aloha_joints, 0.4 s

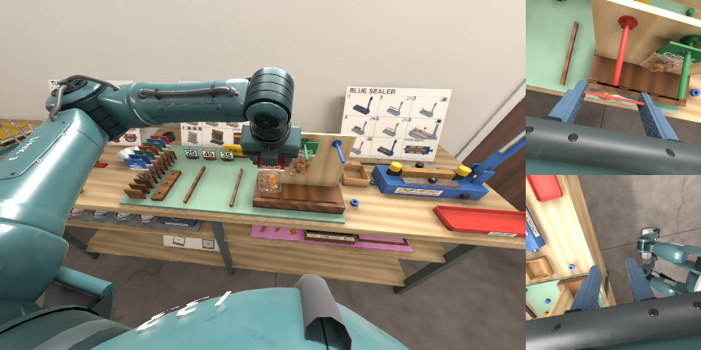R joints 138 67 -107 106 -64 112 -58, 366 -342 333, -1 0 -100, -99 -14 1, 35. L joints 98 30 -83 118 71 -99 93, 453 85 221, 49 7 -87, 14 -99 0, 69. Torso joints 351. Base. Head 14 42. Camera 111 20 486, 72 18 -67, 24 -97 0
[1.707, 0.527, -1.454, 2.061, 1.239, -1.723, 1.624, 0.63, 2.410, 1.177, -1.871, 1.847, -1.120, 1.948, -1.004, 0.32, 0.351, 0.000, 0.000, 0.000, 0.245, 0.731]

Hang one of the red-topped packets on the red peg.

[1.698, 0.532, -1.471, 2.010, 1.216, -1.688, 1.576, 0.56, 2.406, 1.182, -1.874, 1.855, -1.125, 1.942, -1.003, 0.32, 0.354, 0.000, 0.000, 0.000, 0.247, 0.732]
